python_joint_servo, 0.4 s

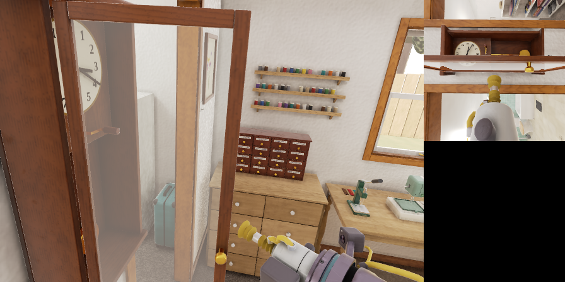R joints -91 130 243 256 -84 -82 -54, 219 791 1596, 98 20 0, 5 -24 -97, 40. Torso joints 470. Camera 16 995 1818, 77 -54 -34, -56 -83 6
arm.servo_j([-1.597, 2.264, 0.243, 0.256, -1.463, -1.436, -0.945])
arm.gripper.move(0.040)
torso.move(0.470)

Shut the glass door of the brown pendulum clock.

arm.servo_j([-1.534, 2.212, 0.261, 0.274, -1.514, -1.488, -0.889])
